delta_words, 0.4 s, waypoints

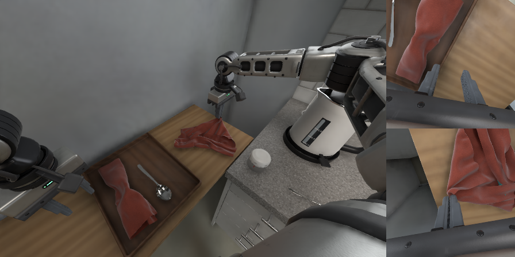R 107 382 465, 0 100 0, -70 0 -71, 1. L -261 340 115, 0 100 0, -49 0 -87, 41. Base. Head -22 45. Camera 443, 0 71 71, 100 0 0

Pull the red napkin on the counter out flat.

R left 64 up 94 near 71 tipaway 0 open 1 L right 0 tipaway 0 open 10 B500500500 E500500
